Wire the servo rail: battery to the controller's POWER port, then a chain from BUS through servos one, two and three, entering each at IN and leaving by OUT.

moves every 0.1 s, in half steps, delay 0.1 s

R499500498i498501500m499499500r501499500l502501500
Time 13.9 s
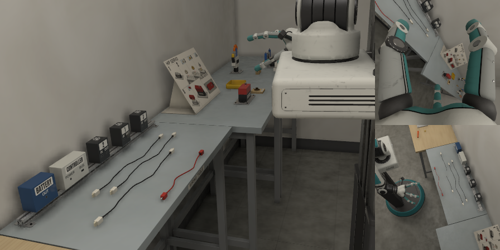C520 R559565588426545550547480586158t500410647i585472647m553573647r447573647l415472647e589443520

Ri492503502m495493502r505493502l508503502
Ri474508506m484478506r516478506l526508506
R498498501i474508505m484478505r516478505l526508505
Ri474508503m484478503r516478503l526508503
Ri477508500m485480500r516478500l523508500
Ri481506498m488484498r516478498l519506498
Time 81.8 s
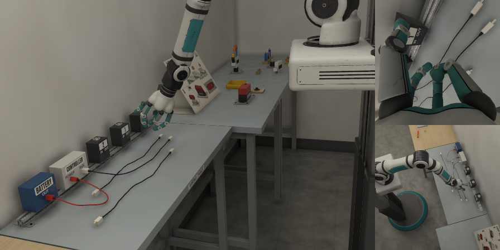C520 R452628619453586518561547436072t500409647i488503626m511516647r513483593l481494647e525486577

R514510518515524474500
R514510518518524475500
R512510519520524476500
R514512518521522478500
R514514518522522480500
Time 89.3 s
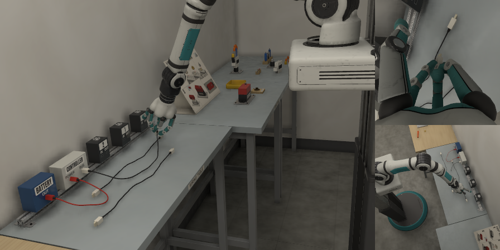C520 R455637628462589525557544431070t500409647i488503625m508515649r513483593l494495646e524495580

R487498486487482531500
R488500488487482531500
R488500488488484533500
R486502487491484534500
R484502487493484535500
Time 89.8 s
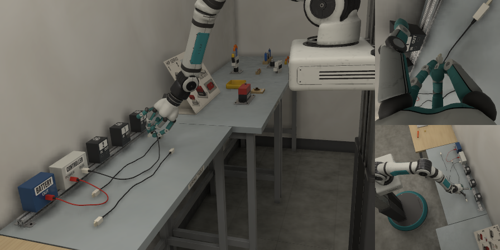C520 R451636624435576506555552435070t500409647i488503625m508515649r513483593l495495646e528499587

R484504487493486535500
R483504490495488535500
R481506491498488536500
R479508491500486537500
R477510492503488538500
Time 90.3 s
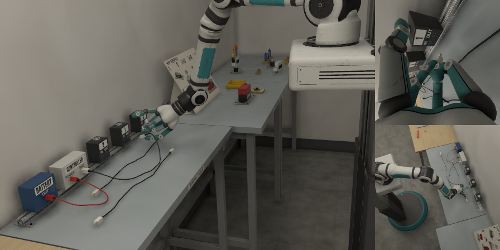C520 R445637620415552493545565438070t500409647i488503625m508515649r513483593l495495646e530513593

R472512496504490535500
R471514499507490532500
R474514500508492525500
R479512502507496517500
R490506502504498509500
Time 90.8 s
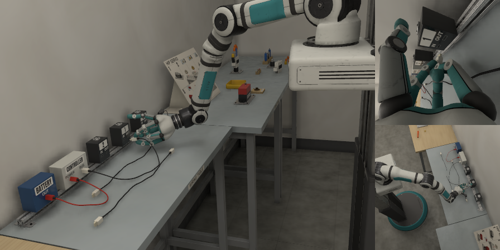C520 R437640619404525485529579446070t500409647i488503625m508515649r513483593l495495646e531535594

hold
hold
hold
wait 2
R499496498
hold
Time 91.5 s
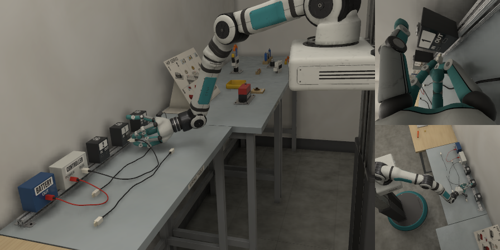C520 R435641620404521484527581447070t500409647i488503625m508515649r513483593l495495646e531539593

R501498497
hold
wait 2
R498496501508498503500
R494496502515496505500
R491498504519496505500
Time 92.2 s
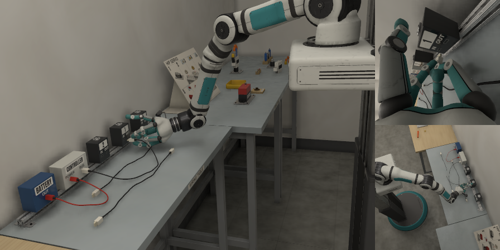C520 R434640620403521484526583451070t500409647i488503625m508515649r513483593l495495646e531539593

R492498506521496504500
R493498505517496504500
R496498502512498503500
hold
hold
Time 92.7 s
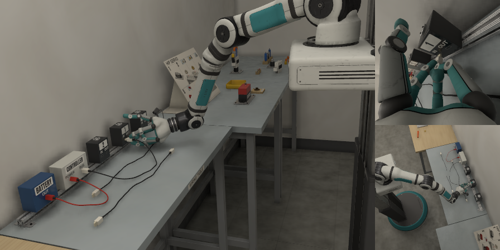C520 R432641621403520484524590465070t500409647i488503625m508515649r513483593l495495646e532542592

R502496499
hold
R502496499501500502500
R502498499502502504500
R502498499502504506500
R502498499502504504500
hold
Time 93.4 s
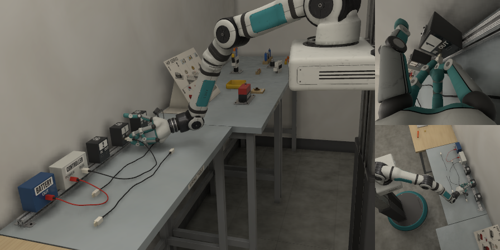C520 R432640621403518486522591465070t500409647i488503625m508515649r513483593l495495646e531543592

hold
R498500496502500499500
R496500495
R496500495
R497500497
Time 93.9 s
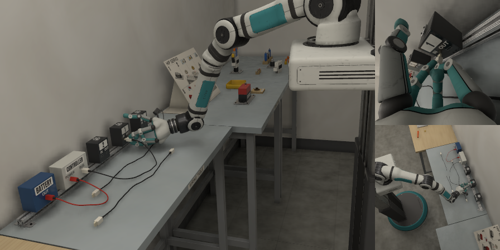C520 R432641621402518487521592466070t500409647i488503625m508515649r513483593l495495646e531543591

R497500499
R496498502
R495496504
R495496504
hold
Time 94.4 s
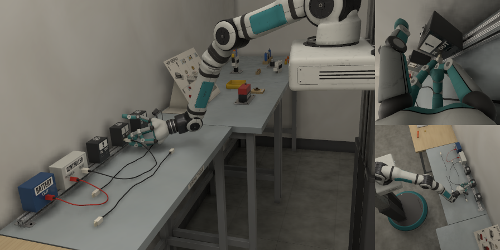C520 R431641621403518487521591466071t500409647i488503625m506516649r513483593l495495645e531544591

hold
Ri507498510
hold
Ri507498509
Ri509497509
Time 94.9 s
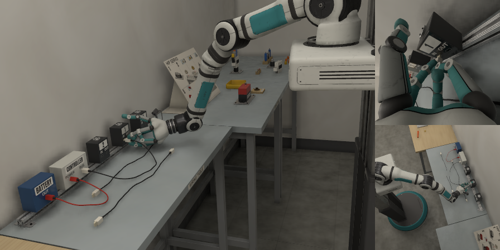C520 R430641621403518487521591466070t500409647i491503630m505516648r513483593l495494645e531544591

Ri509497509
Ri506497507l508508494
Ri505498505m495489494
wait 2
R494494502
R493494503
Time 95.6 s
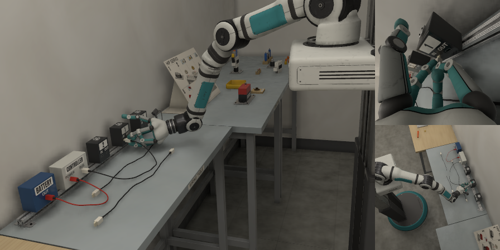C520 R430641621403518487522591466071t500409647i491504632m505517648r513483593l495494645e531544591

R491494504i507497507
R488494503i512494511
R486494504i517492514m497488494
R484494504i520490515
R483494505
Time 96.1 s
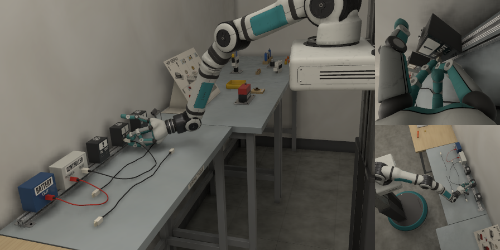C520 R429641622403518486522591465071t500409647i491504631m504517648r513483593l495494645e531546590

R481494506
R482494503
Ri510497509
Ri514496512
Ri517495513
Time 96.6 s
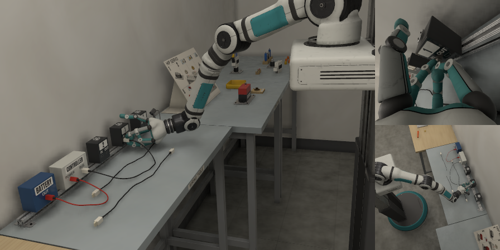C520 R428641622403518486522591466071t500409647i491503631m504517648r513483593l496493645e531547590

Ri521493515
R493494499
R497494499
R501494497i507498507
R505496496i510496510
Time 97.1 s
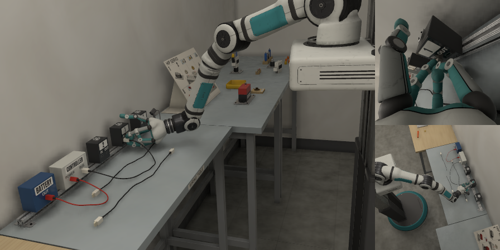C520 R428641622403518487522591466071t500409647i492503632m505517648r513483593l496493645e531546590

R507496495i511496511
R507496497i507497508
R506496498i505498505
Ri504498503
hold
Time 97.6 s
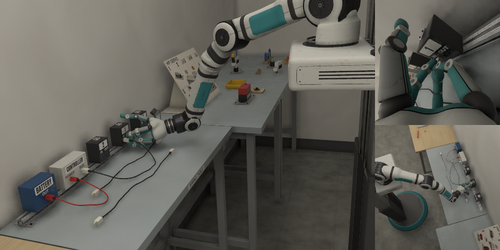C520 R429641622402518487521592466071t500409647i492503634m507517648r513483593l496492645e531545590

hold
Ri494502491m512503499l487502501
Rm516502499
Ri495501491m517501499l487501502
Ri497500494m504501499l490499502
Rm493500499l495499501
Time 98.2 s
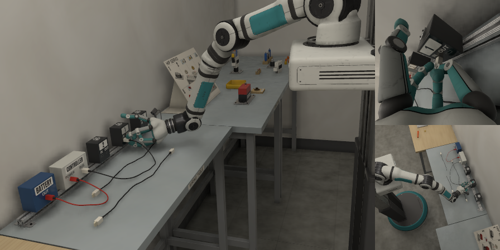C520 R429641622402518487521592466078t500409647i487504624m523517647r513483593l484495646e531545590

Rm490499500
hold
Rm496499500
hold
hold
R518490506
